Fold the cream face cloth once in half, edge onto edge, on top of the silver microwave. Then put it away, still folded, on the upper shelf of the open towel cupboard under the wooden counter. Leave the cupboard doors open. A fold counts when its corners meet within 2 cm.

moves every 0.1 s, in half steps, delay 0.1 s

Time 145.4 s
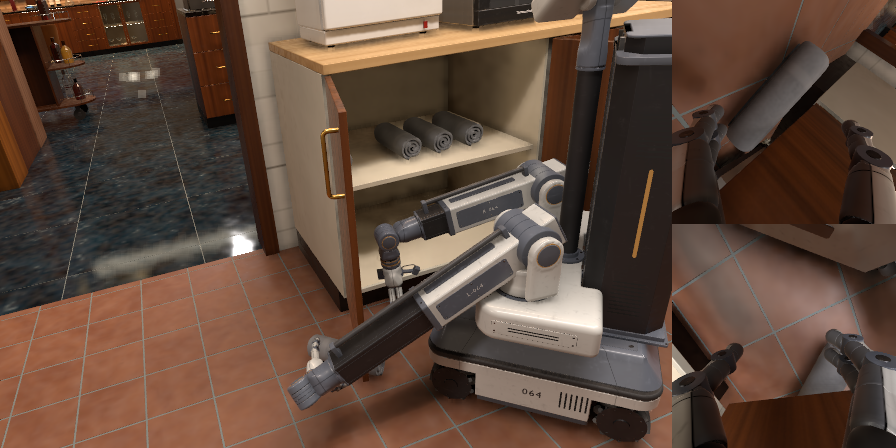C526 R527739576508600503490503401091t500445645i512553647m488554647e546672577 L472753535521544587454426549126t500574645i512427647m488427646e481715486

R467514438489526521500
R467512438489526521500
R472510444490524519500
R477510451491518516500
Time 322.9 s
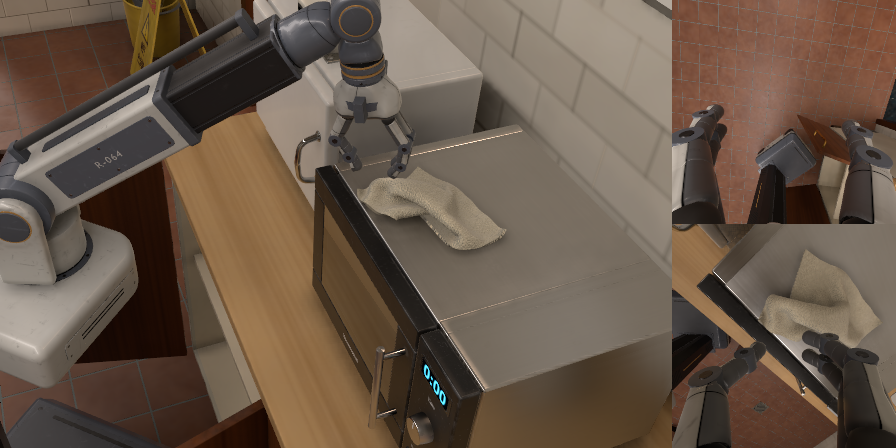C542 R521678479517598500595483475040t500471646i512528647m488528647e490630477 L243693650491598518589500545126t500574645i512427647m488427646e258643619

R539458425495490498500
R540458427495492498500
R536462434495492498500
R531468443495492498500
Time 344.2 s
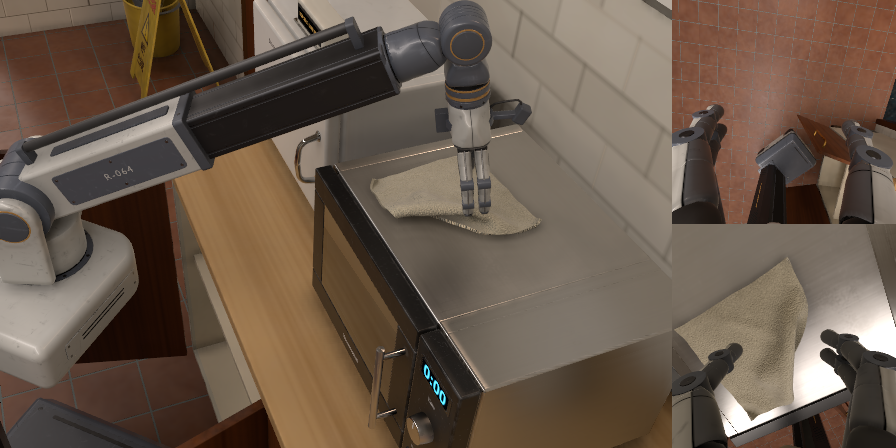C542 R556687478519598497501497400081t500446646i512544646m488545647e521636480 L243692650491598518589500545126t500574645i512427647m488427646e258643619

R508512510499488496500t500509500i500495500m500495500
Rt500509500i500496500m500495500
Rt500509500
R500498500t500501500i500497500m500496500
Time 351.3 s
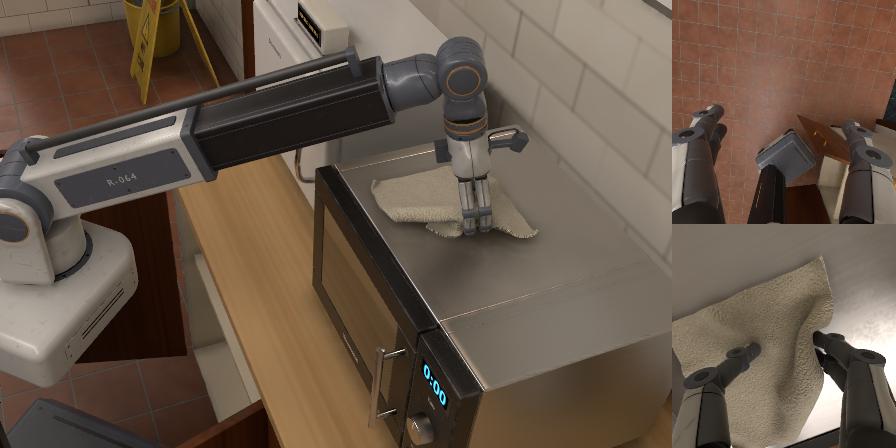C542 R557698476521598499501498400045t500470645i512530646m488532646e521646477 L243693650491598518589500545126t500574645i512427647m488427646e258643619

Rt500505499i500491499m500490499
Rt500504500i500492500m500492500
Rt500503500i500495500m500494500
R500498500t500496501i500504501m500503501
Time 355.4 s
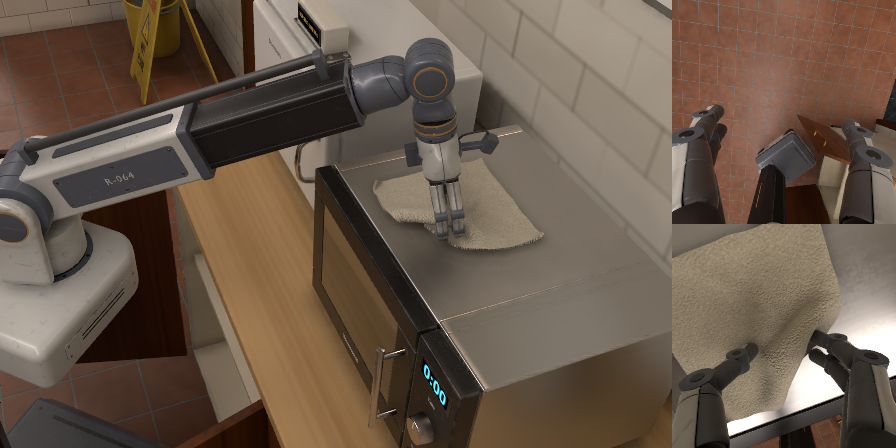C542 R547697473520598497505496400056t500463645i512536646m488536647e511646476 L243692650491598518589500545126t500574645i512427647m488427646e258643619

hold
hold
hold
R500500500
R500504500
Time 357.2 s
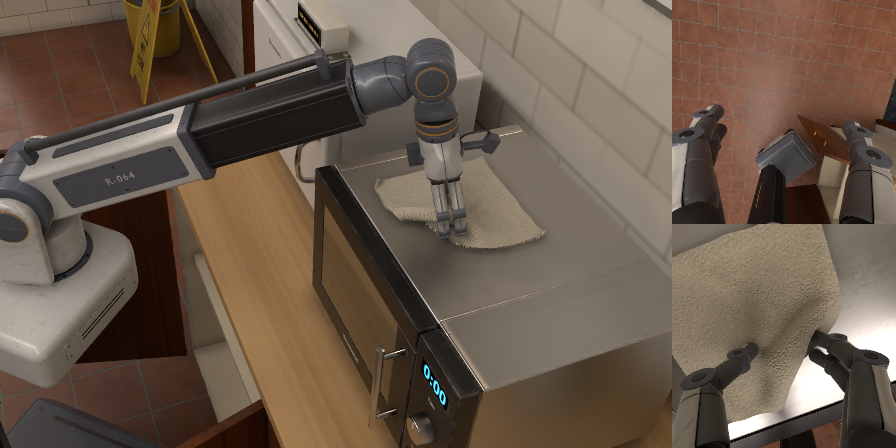C542 R547697474521598498505497400056t500463646i512536646m488536647e511646476 L243692650491598518589500545126t500574645i512427647m488427646e258643619

R502504499502500512500
R504504499502500518500
R504504499502500523500t500499500
R504504499501500521500
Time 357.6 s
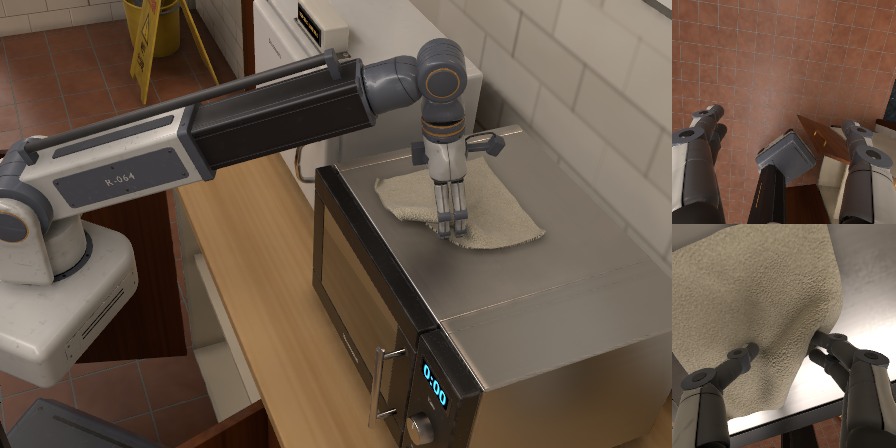C542 R547698474511599499505499400055t500463646i512536646m488536647e518645475 L243693650491598518589500545126t500574645i512427647m488427646e258643619

R502504499502500516500
hold
R500504500t500499500
R500504500501498502500i500500501
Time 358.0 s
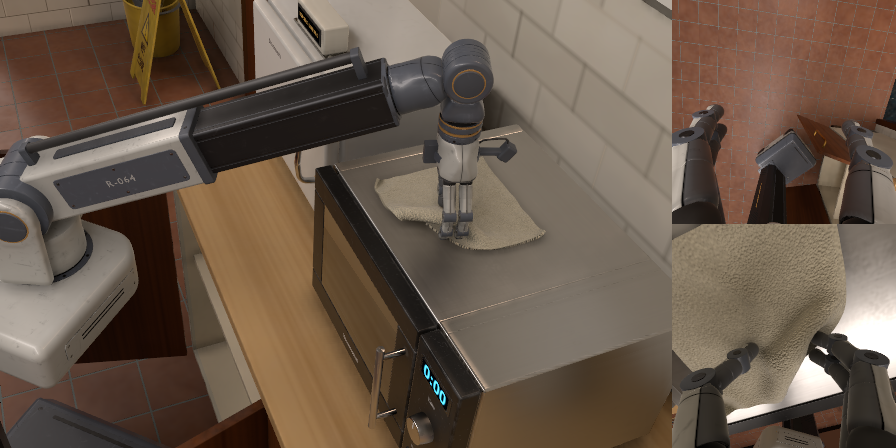C542 R548698474502600500505500400056t500463646i512536646m488536647e523645474 L243692650491598518589500545126t500574645i512427647m488427646e258643619

hold
hold
Rt500490500i500510500m500510500
Rt500484500i500519500m500518500
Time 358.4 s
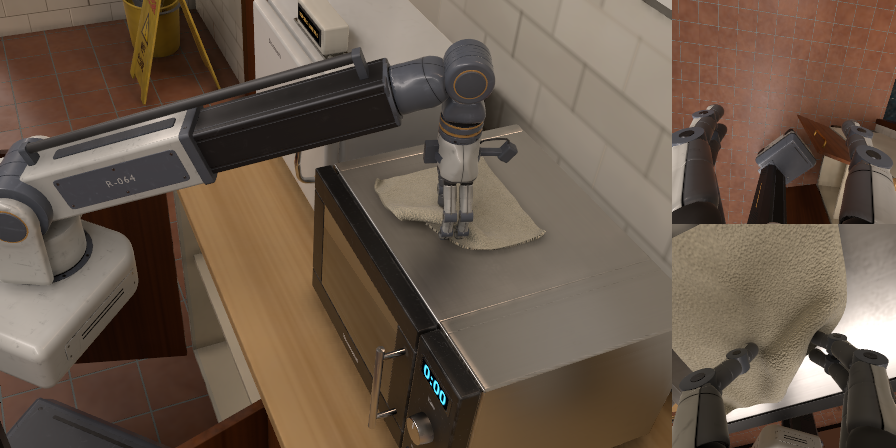C542 R548698474502600501506500400058t500461646i512536646m488537647e523645474 L243693650491598518589500545126t500574645i512427647m488427646e258643619

Ri500518500
hold
hold
Rm500502500
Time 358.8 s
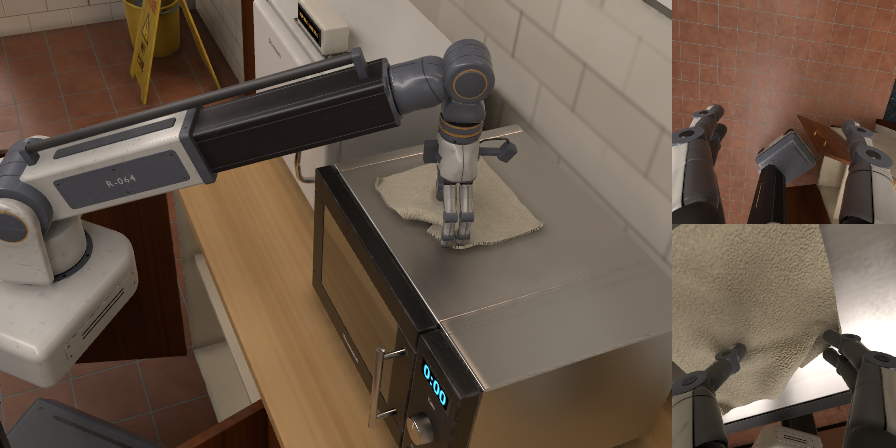C542 R547698474502600500506500400087t500449646i512551646m488553647e523645475 L243693650491598518589500545126t500574645i512427647m488427646e258643619

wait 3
R500498500
R500492500
R498486501499502496500
R496480501500504494500
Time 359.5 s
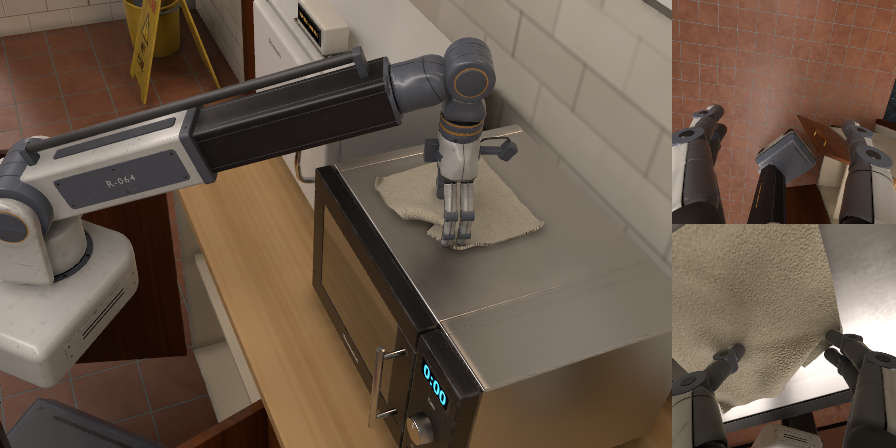C542 R548697474502600500506500400089t500447646i512553647m488554647e522644475 L243692650491598518589500545126t500574645i512427647m488427646e258643619

R496484501t500499500
hold
R499496498
hold
hold
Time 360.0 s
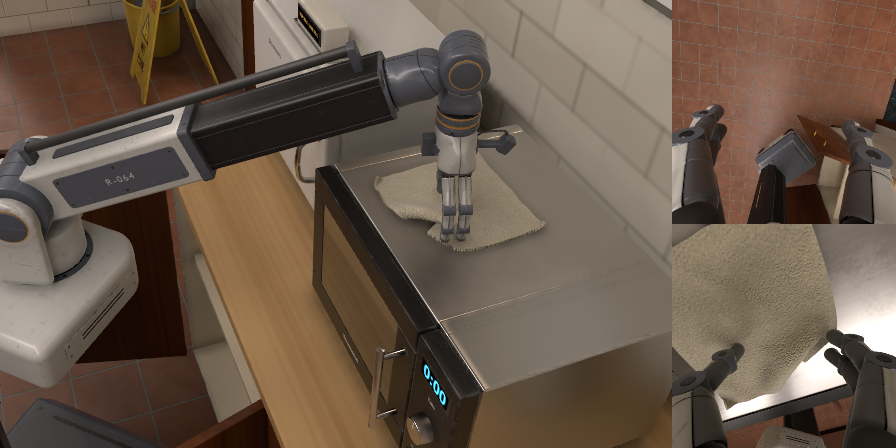C542 R547695474504600500504500400090t500446646i512554647m488554647e521642475 L243692650491598518589500545126t500574645i512427647m488427646e258643619

R494486502499504490500t500501500i500498500m500499500
R489478506495508480500t500510500i500490500m500490500
R486478507494508477500t500511500i500488500m500488500
R487486507495508479500t500510500i500488500m500488500
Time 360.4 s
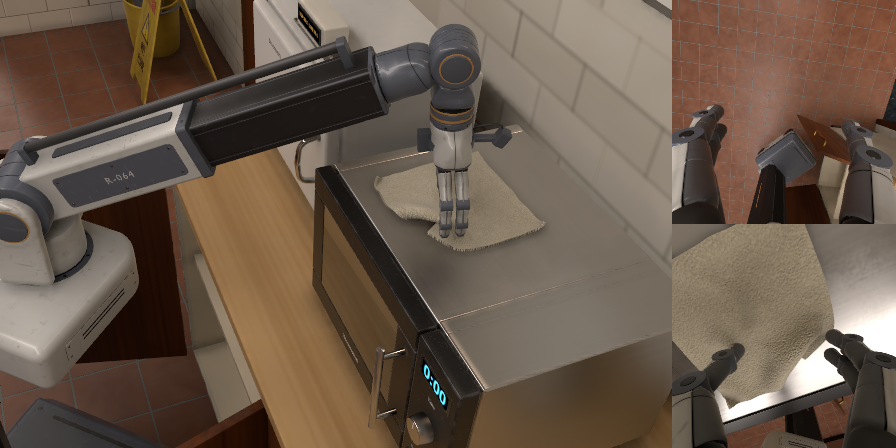C542 R546692475513599498501498400081t500451646i512549647m488550647e514641477 L243692650491598518589500545126t500574645i512427647m488427646e258643619

R491492505497506484500i500495500m500495500
R493494505498504488500t500503500i500496500m500495500
Rt500496500i500497500
Rt500511499i500486499m500486499
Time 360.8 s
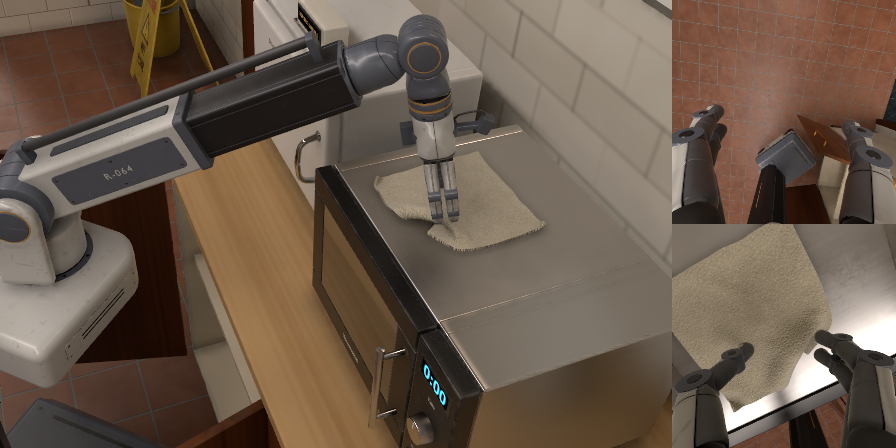C542 R545690476524597495497495400066t500458646i512541647m488541647e507641479 L243692650491598518589500545126t500574645i512427647m488427646e258643619

Rt500505500i500497500m500497500
Rt500518497i500489498m500489498
Rt500497500i500506500m500506500
R499502498
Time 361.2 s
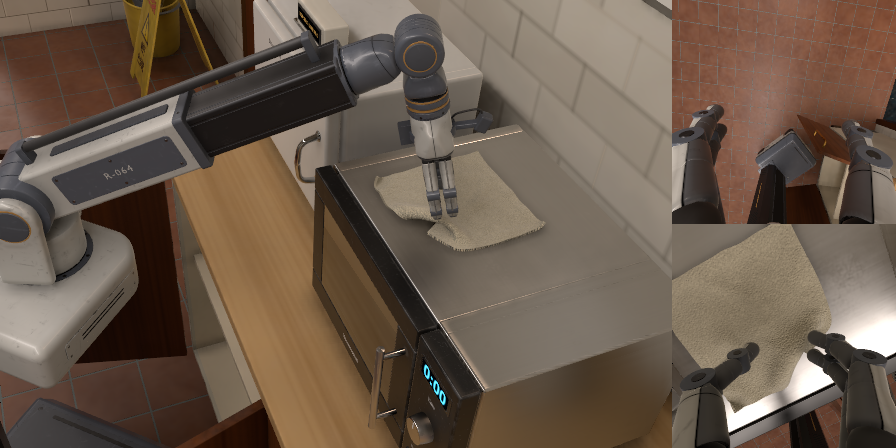C542 R545690476524597495497495400047t500468645i512532646m488532646e507641479 L243692650491598518589500545126t500574645i512427647m488427646e258643619

R499506498
R499510498500498500500
R499514498500496500500
R501516497500496500500
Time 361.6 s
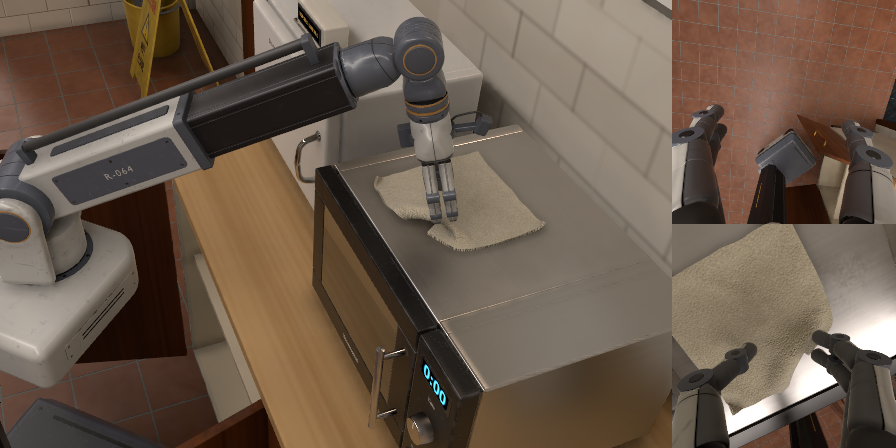C542 R545692476524597495498495400061t500461645i512539646m488539646e507643479 L243692650491598518589500545126t500574645i512427647m488427646e258643619

R502516499500496500500
R503512501
R501510502
hold
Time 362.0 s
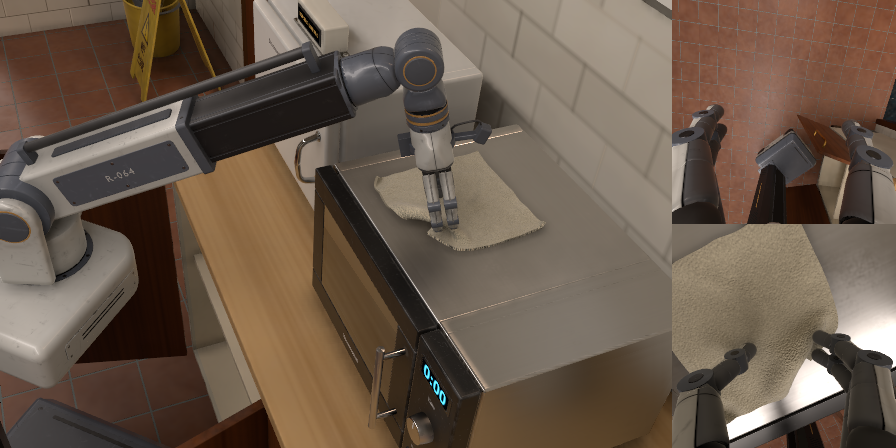C542 R545696476524597495500495400061t500460645i512539646m488539646e507646479 L243692650491598518589500545126t500574645i512427647m488427646e258643619

R500502500
hold
R500500500
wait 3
R499502498
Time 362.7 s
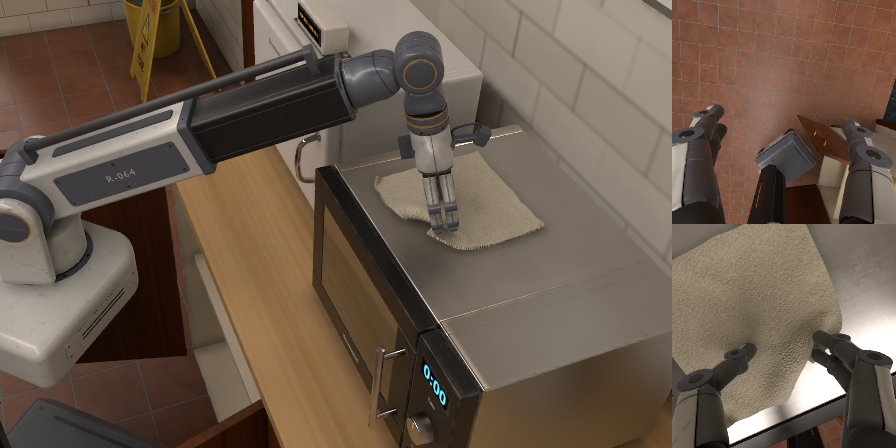C542 R545697476524597495500495400061t500460645i512539646m488539646e507646479 L243692650491598518589500545126t500574645i512427647m488427646e258643619

R499508498
R499510498
R500512500
R500498500
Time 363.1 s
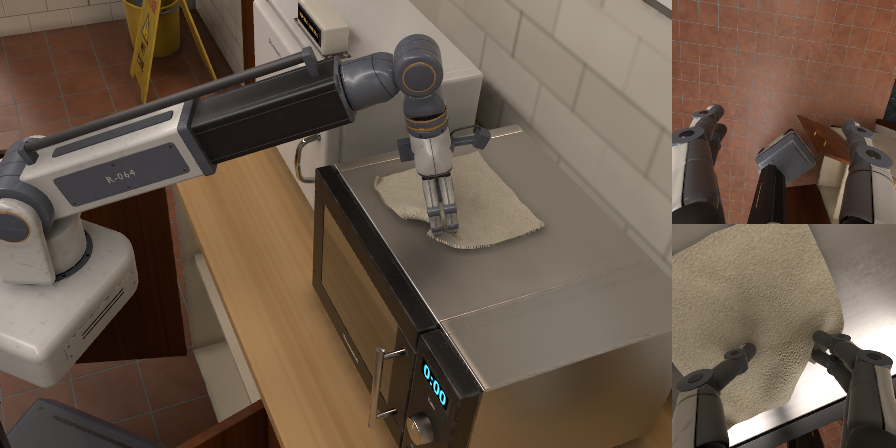C542 R545698476524597496500496400062t500461645i512539646m488539646e507647479 L243693650491598518589500545126t500574645i512427647m488427646e258643619

hold
Rt500499501
hold
hold
Rt500499500
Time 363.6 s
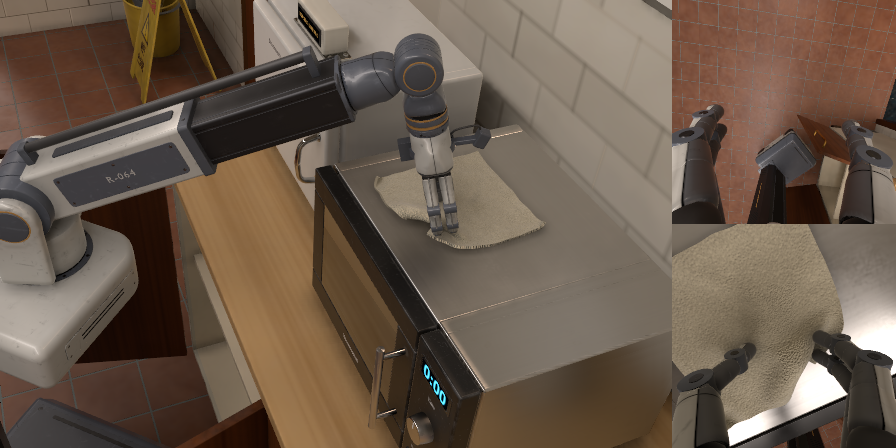C542 R545697476524597496500496400062t500460646i512539646m488539646e507647479 L243692650491598518589500545126t500574645i512427647m488427646e258643619

hold
R499502498
hold
hold
R500504500
hold
Rm500499501
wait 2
Rt500482500i500517500m500518500
Rm500517500
Rt500483500i500515500m500516500
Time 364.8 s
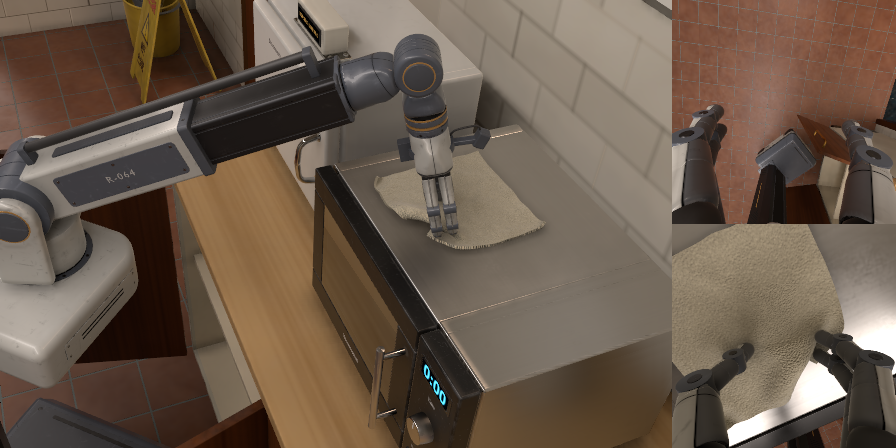C542 R545697476524597496500496400083t500450646i512550647m488550647e507647479 L243693650491598518589500545126t500574645i512427647m488427646e258643619

Rt500490500i500511500m500512500
Ri500508501m500509500
Ri500508501m500509500
Ri500508500m500508500
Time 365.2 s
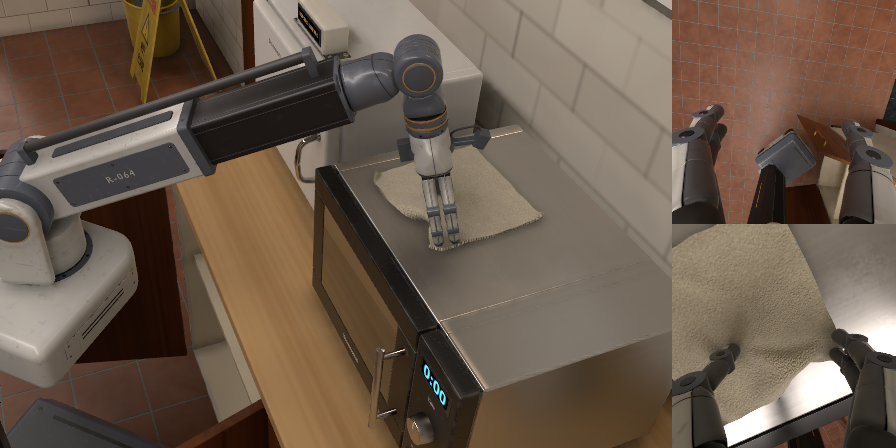C542 R545697476524597496500496400104t500441646i512562647m488562647e507647479 L243693650491598518589500545126t500574645i512427647m488427646e258643619

Ri500507499m500508499
Rm500506499
hold
hold
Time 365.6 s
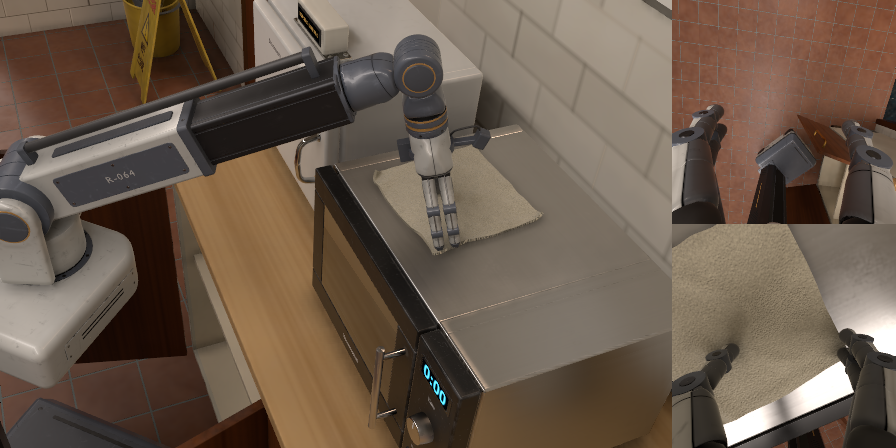C542 R545697476524597496500496400112t500440646i512568646m488570647e507647479 L243693650491598518589500545126t500574645i512427647m488427646e258643619

hold
R502504495
R505504490
R506504481
R507504476
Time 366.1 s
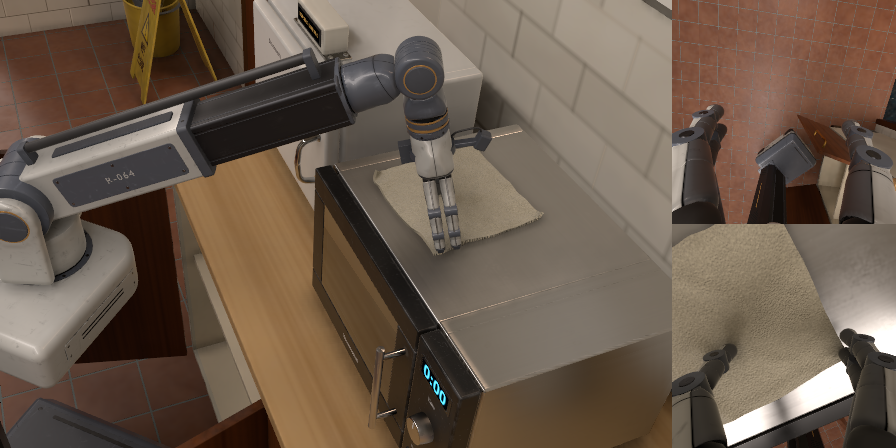C542 R546698474524597497500496400115t500437645i512569646m488570647e508647477 L243693650491598518589500545126t500574645i512427647m488427646e258643619

R507504472
R507504472
R507502476
R505502483
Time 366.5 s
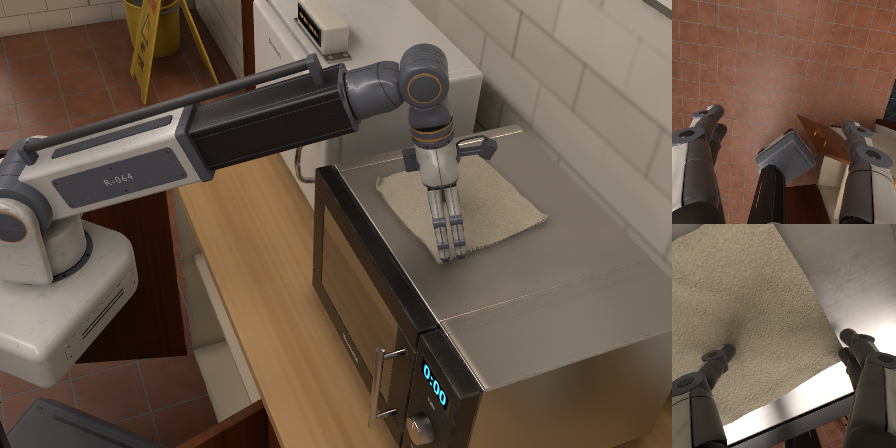C542 R547698470524597497500497400116t500437645i512569646m488570647e509647473 L243693650491598518589500545126t500574645i512427647m488427646e258643619

R502492489
R500480494
R501462497
R500452500t500501500
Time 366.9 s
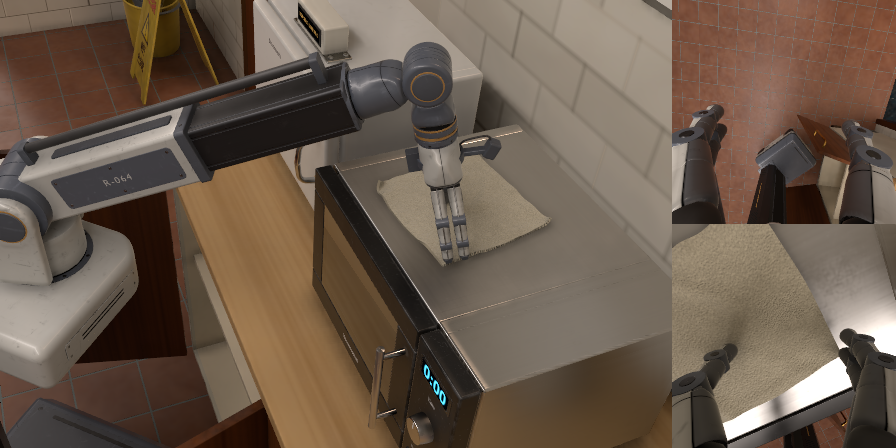C542 R548694468524597496500496400113t500439646i512569646m488570647e510644472 L243692650491598518589500545126t500574645i512427647m488427646e258643619

R499456498
R497476499
hold
R500498500
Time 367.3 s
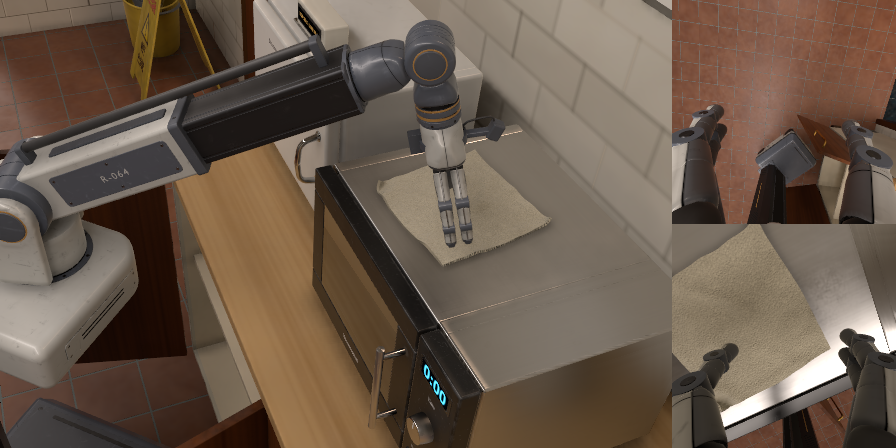C542 R547688468524597495500495400113t500440646i512569646m488570647e510639472 L243692650491598518589500545126t500574645i512427647m488427646e258643619

R499496498t500501500i500493500m500494500
R499490498t500507500i500487500m500488500
R498482501500498500500i500487500m500488500
R497474503498492501500i500488500m500489500
R493472505498486501500t500503500i500487500m500488500
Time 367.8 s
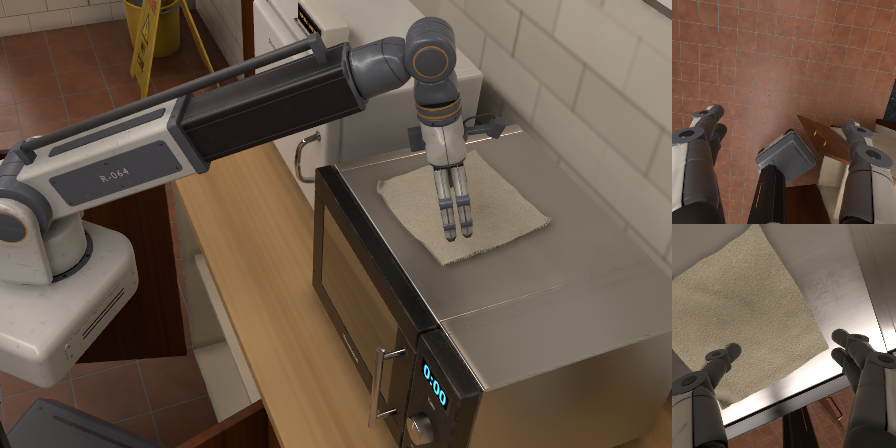C542 R547686469524597496501495400095t500445646i512556646m488559647e510636473 L243692650491598518589500545126t500574645i512427647m488427646e258643619

R490476508496478501500t500503500i500487500m500488500
R488480513494472500500t500504500i500488500m500488500
R484486516494466500500t500506500i500488500m500488500
R483490517492462503500t500508500i500488500m500488500
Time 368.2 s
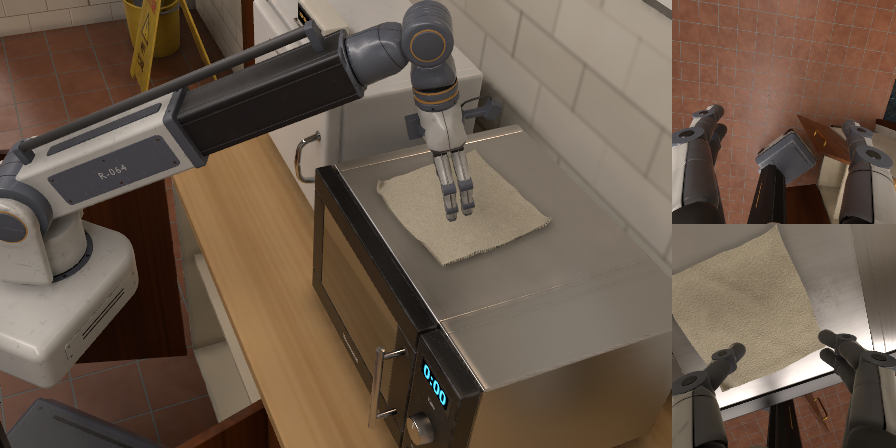C542 R545681471524597496518492402078t500449646i512542646m488546647e508633474 L243692650491598518589500545126t500574645i512427647m488427646e258643619

R484494516492460503500t500508500i500495500m500488500
R484494516492462501500t500509500i500495500m500495500
R484494516494462500500t500509500i500496500m500495500
R484494516492462503500t500508500i500499500m500499500
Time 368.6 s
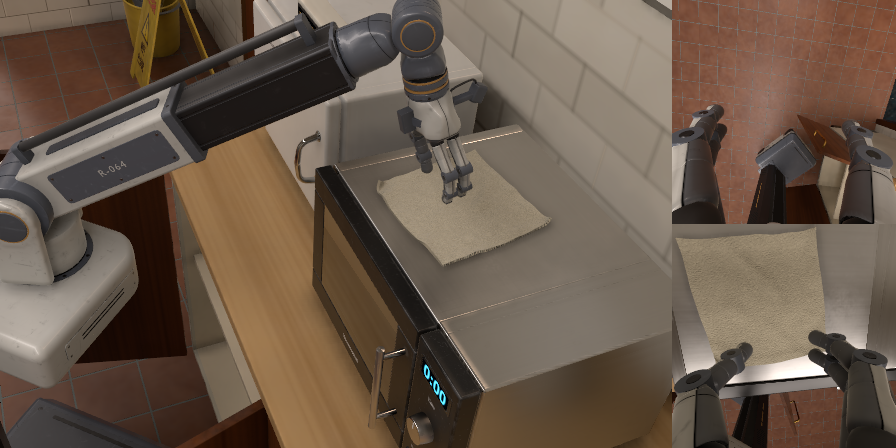C542 R542680474524597498545487412059t500459646i512534646m488535647e505632477 L243692650491598518589500545126t500574645i512427647m488427646e258643619

R484494516492460503500t500509499i500491499m500490499
R484492516492460503500t500504500i500499500m500497500
R484492516494462500500t500509498i500493499m500493499
R485492518494462500500t500501500i500502500m500502500
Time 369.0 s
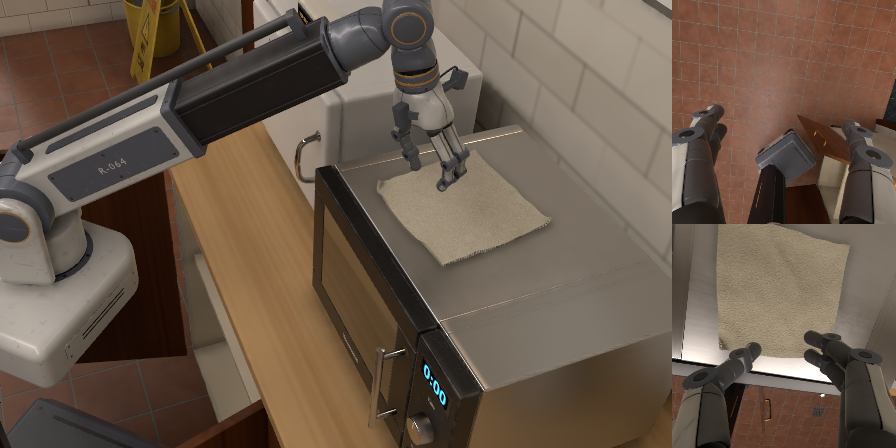C542 R539679478523597499568483429045t500467645i512529646m488529646e502631479 L243692650491598518589500545126t500574645i512427647m488427646e258643619

R483494517492462503500
R484494516492462503500
R484494516492462503500
R484494516492460503500
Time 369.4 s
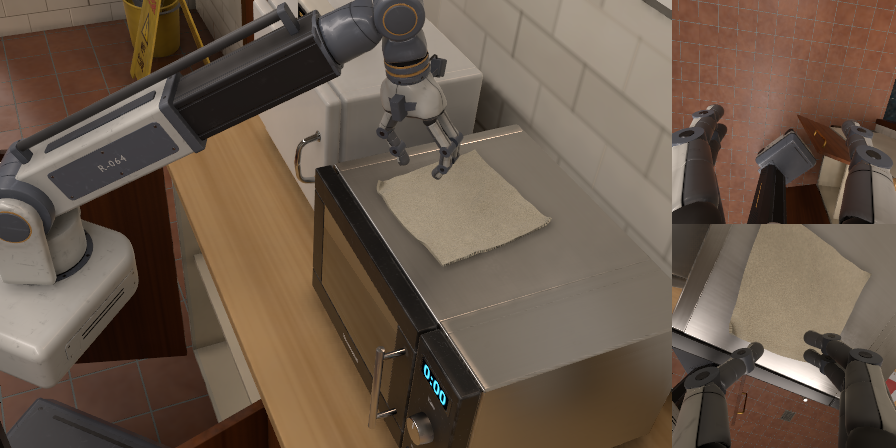C542 R536678482522598500585481451045t500468645i512530646m488530646e500630482 L243692650491598518589500545126t500574645i512427647m488427646e258643619

R484494516492460501500
R484492516494462500500
R483492517494462502500
R484492516492462503500
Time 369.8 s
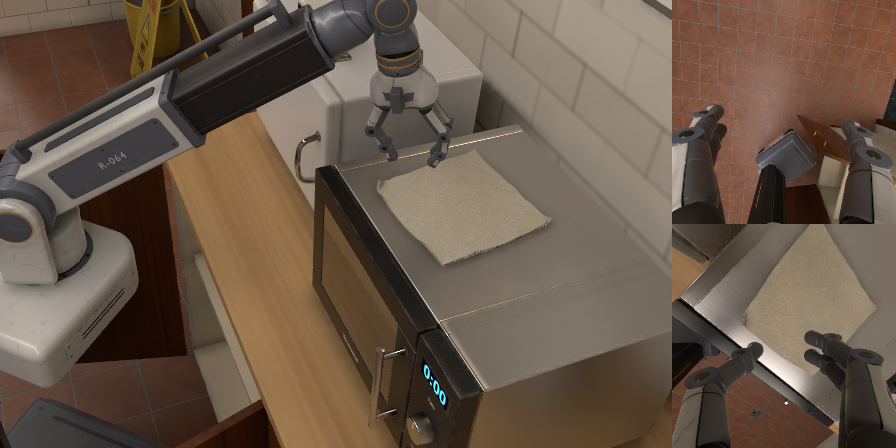C542 R532677485521598501595480478045t500468645i512530646m488530646e498630484 L243692650491598518589500545126t500574645i512427647m488427646e258643619

R484494516492460501500
R484494516492460501500
R485494518492462503500
R485494518492462503500
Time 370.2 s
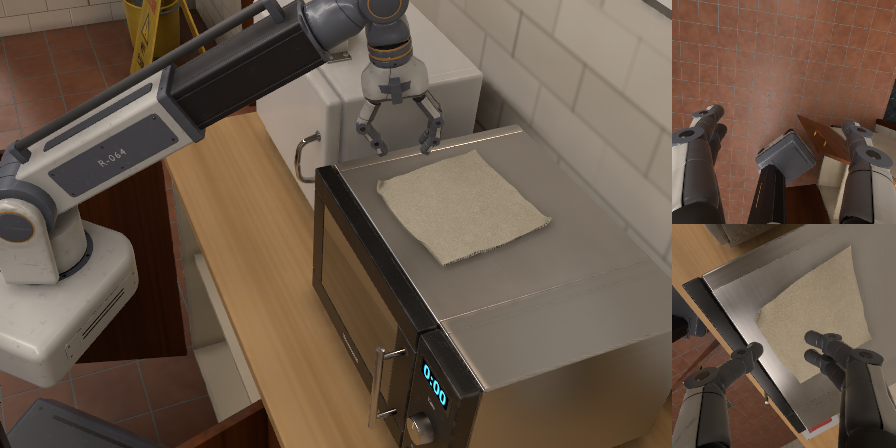C542 R529676489520598502598480508045t500468645i512530646m488530646e496629487 L243692650491598518589500545126t500574645i512427647m488427646e258643619

R484494516494462502500
R484492514494462502500
R486492514494466502500
R489494512494472500500
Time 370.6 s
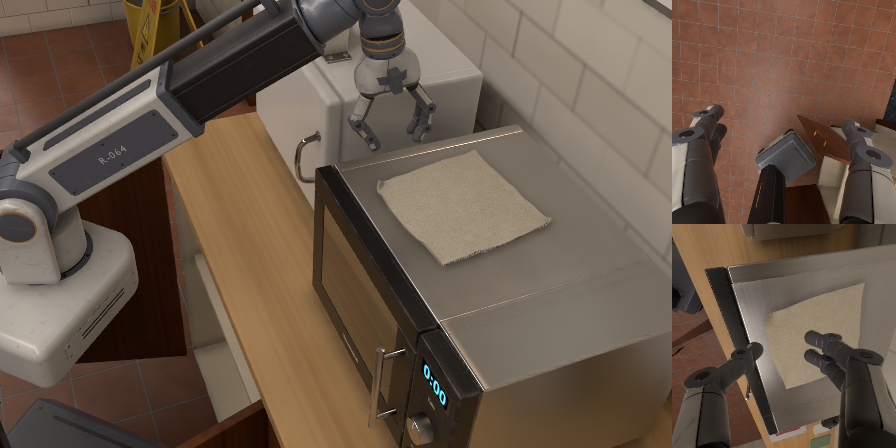C542 R526675493518598502592483535045t500468645i512530646m488530646e494628490 L243692650491598518589500545126t500574645i512427647m488427646e258643619

R493496509496480499500
R495498504498488501500
hold
hold
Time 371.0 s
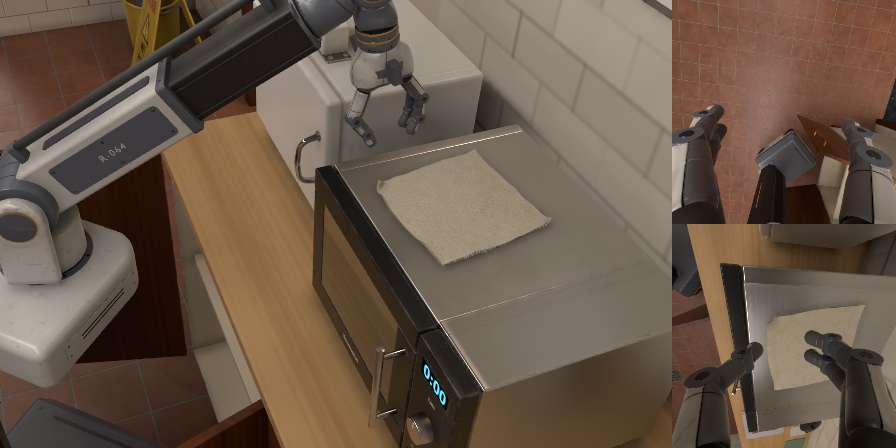C542 R525675495517598502587484547045t500468645i512530646m488530646e493627491 L243692650491598518589500545126t500574645i512427647m488427646e258643619

R501500497501504502500
R503504497501510502500
R507508495501518502500
R511512494501524504500
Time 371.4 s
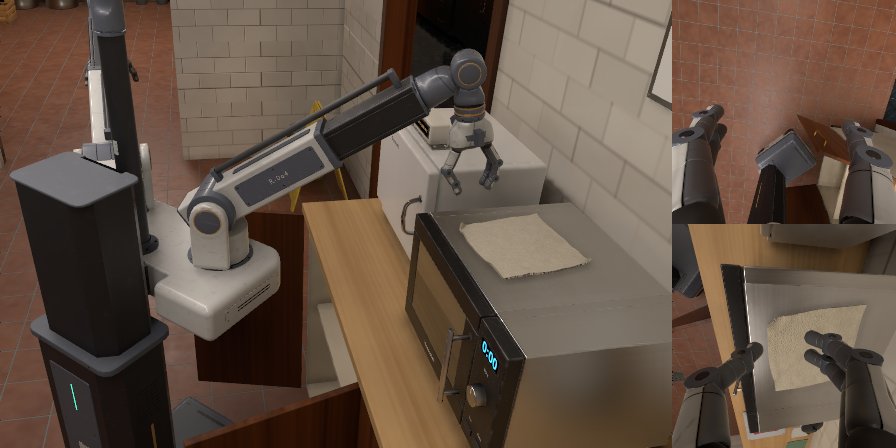C530 R583651553516599498595485527045t500468645i512530646m488530646e552604555 L333668756494598520596500528126t500574645i512427647m488427646e342619722

R512516489503530505500
R514518485504536507500
R514520485504538507500
R514520485504538507500
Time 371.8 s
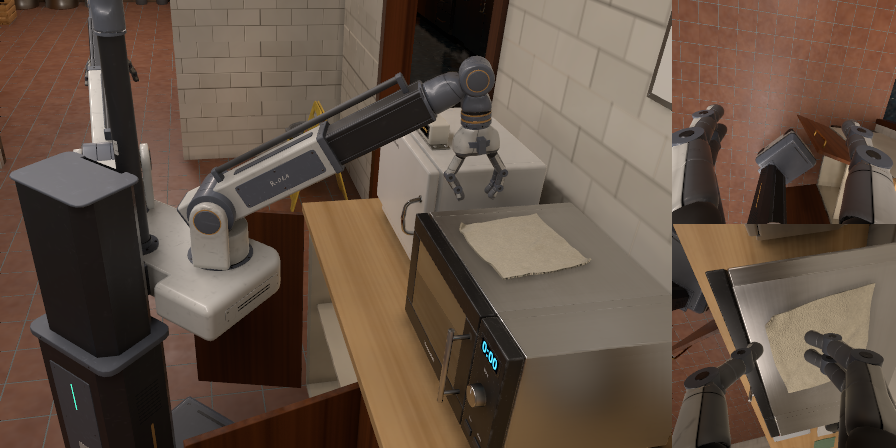C530 R586655551512599497599489504045t500468645i512530646m488530646e558607554 L333668756494598520596500528126t500574645i512427647m488427646e342619722

R513520486503536505500
R514520488503536505500
R514520488504538507500
R515520487504538507500
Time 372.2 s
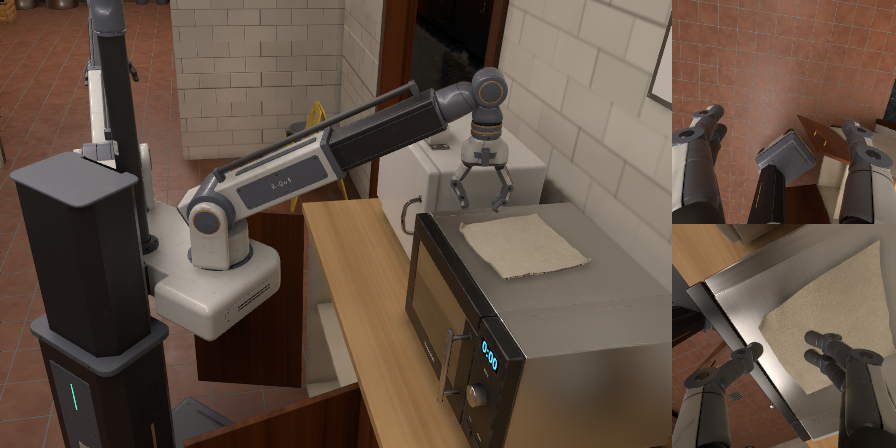C530 R589660548506600497597493477045t500468645i512530646m488530646e563610551 L333668756494598520596500528126t500574645i512427647m488427646e342619722

R514520485503536505500
R513520486505534504500
R510524490505528504500
R507526492502520503500
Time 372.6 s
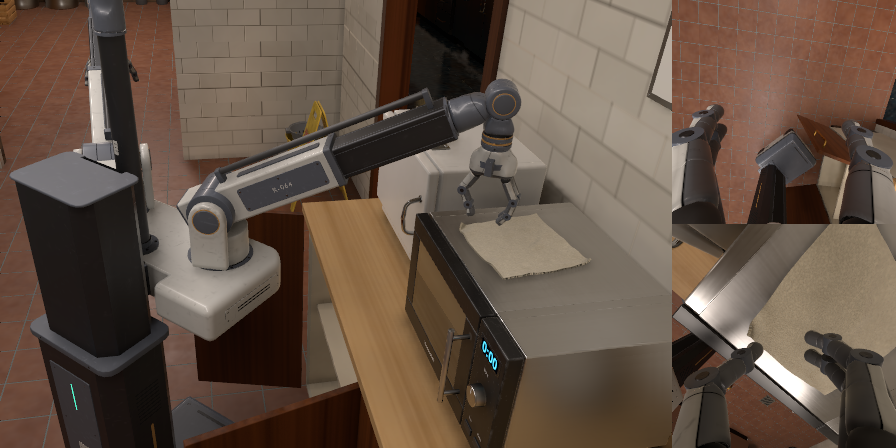C530 R592665545501600499588499452045t500468645i512530646m488530646e568614548 L333668756494598520596500528126t500574645i512427647m488427646e342619722

R504526495501512502500
R501526497501506502500
R500520500
R500512500
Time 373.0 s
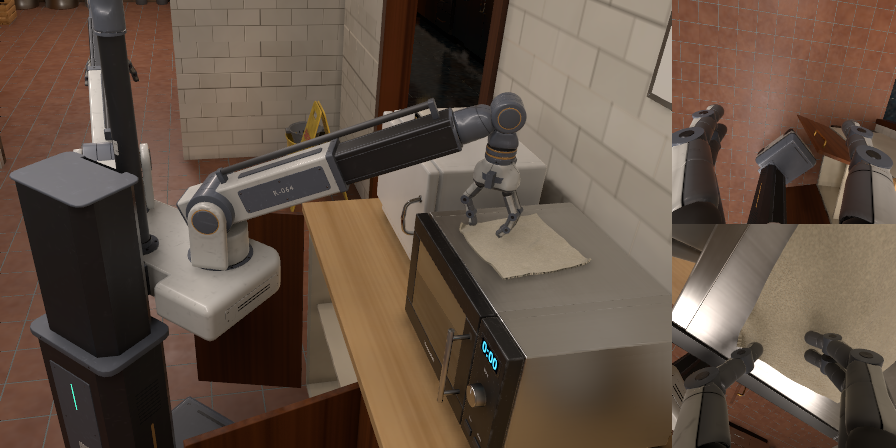C530 R592670545499600500584501446045t500468645i512530646m488530646e570619547 L333668756494598520596500528126t500574645i512427647m488427646e342619722

hold
R499500498
hold
hold
hold
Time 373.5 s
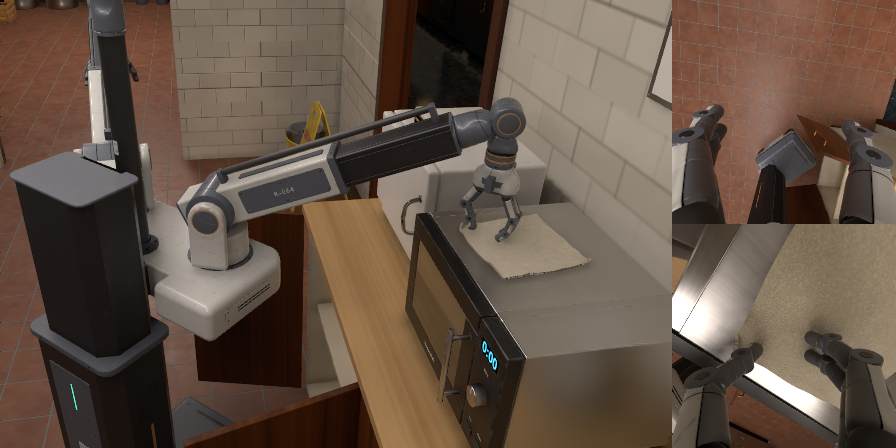C530 R592672545500600500584501446045t500468645i512530646m488530646e569619547 L333668756494598520596500528126t500574645i512427647m488427646e342619722

R500504500
R500508500
R500510500
R497510499
R497510499
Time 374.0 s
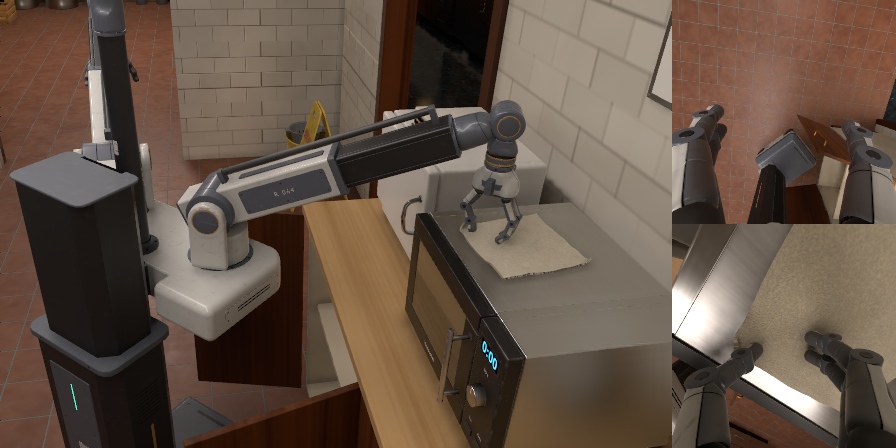C530 R593673545500600500584500446045t500468645i512530646m488530646e569621547 L333668756494598520596500528126t500574645i512427647m488427646e342619722

R500498500i500501501
hold
Rm500500501
hold
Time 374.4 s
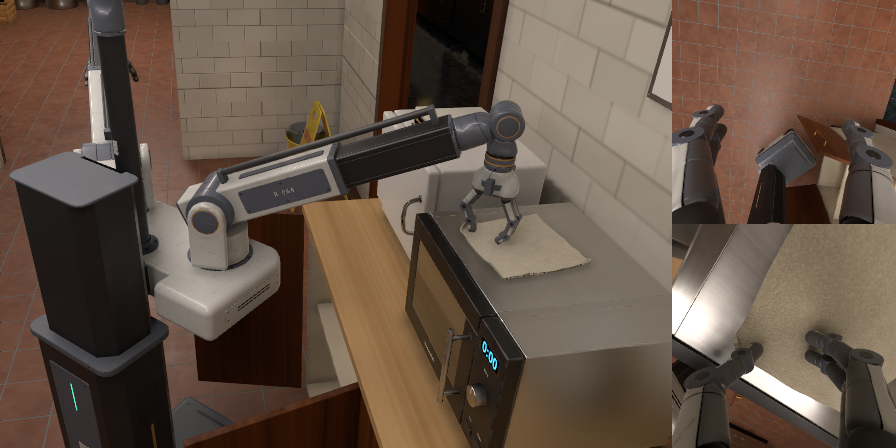C530 R593673545500600500584500446046t500468645i512531647m488531647e569621547 L333668756494598520596500528126t500574645i512427647m488427646e342619722

hold
R499500498
Rt500491500
R499500498500502500500t500476500
Rt500478500
Rt500483500
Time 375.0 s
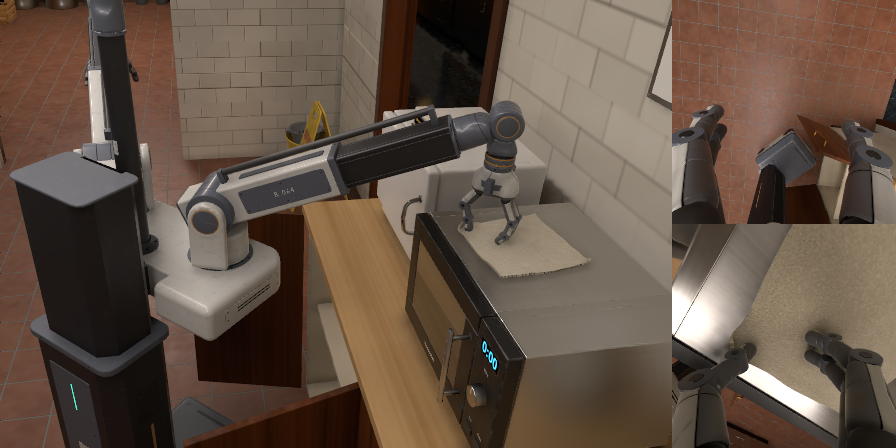C530 R593673545500600500584500445062t500451646i512531647m488530647e569621548 L333668756494598520596500528126t500574645i512427647m488427646e342619722

Rt500488500
Rt500491500
Rt500491500
Rt500491500
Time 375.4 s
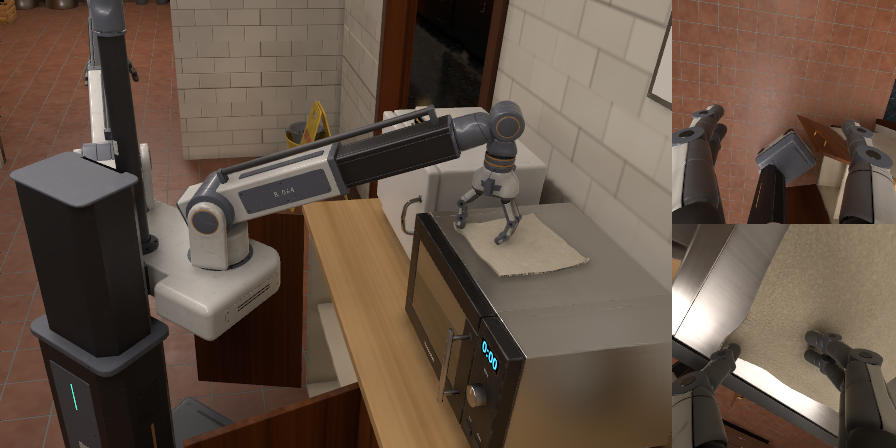C530 R593673545500600500584500445073t500440646i512531647m488530647e569621548 L333668756494598520596500528126t500574645i512427647m488427646e342619722

Rt500491500
hold
Rt500496499
hold
hold
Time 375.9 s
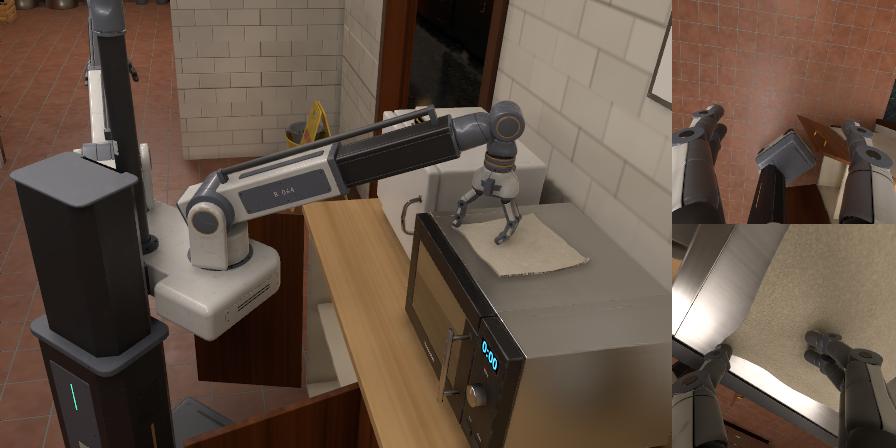C530 R592673545500600500584500445082t500432646i512531647m488530647e569621547 L333668756494598520596500528126t500574645i512427647m488427646e342619722

hold
hold
R499494498
R499488498500498500500
R497480499500496500500
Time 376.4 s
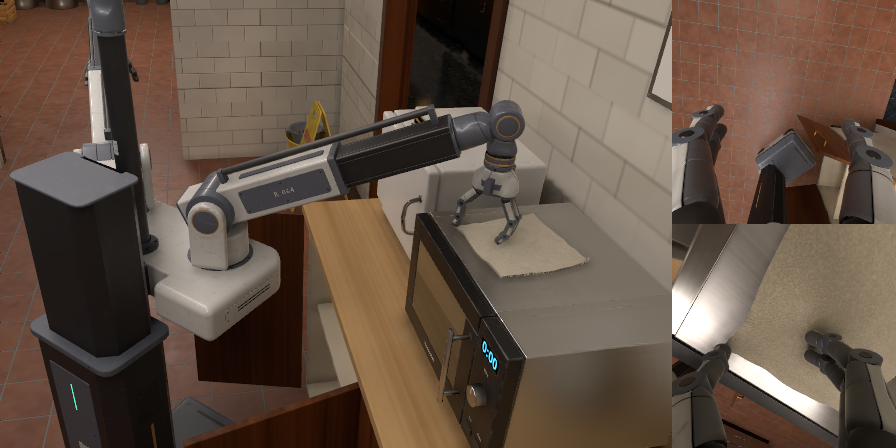C530 R593672545500600500584500445083t500431645i512531647m488531647e569620547 L333668756494598520596500528126t500574645i512427647m488427646e342619722

R497474502500492500500
R493472504499484498500
R492476507498478497500
R493484504499484498500
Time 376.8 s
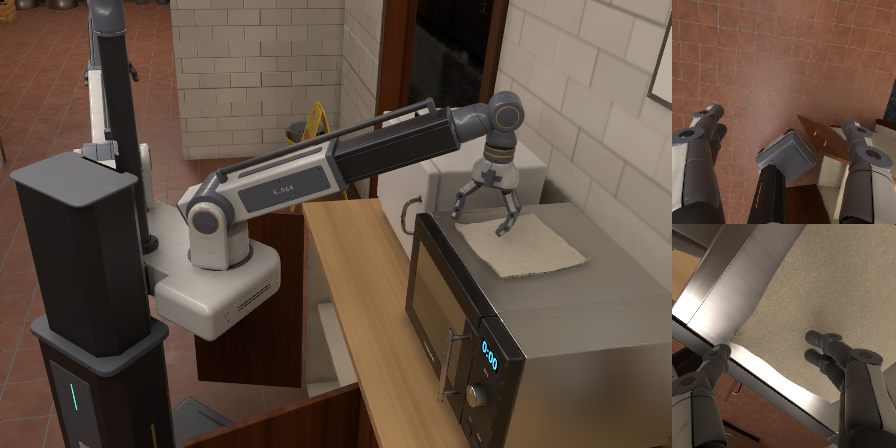C530 R591667546501600499589499454083t500431645i512531647m488531647e568616549 L333668756494598520596500528126t500574645i512427647m488427646e342619722

hold
hold
R497498499500496500500t500504501
R497498502500490500500t500521500
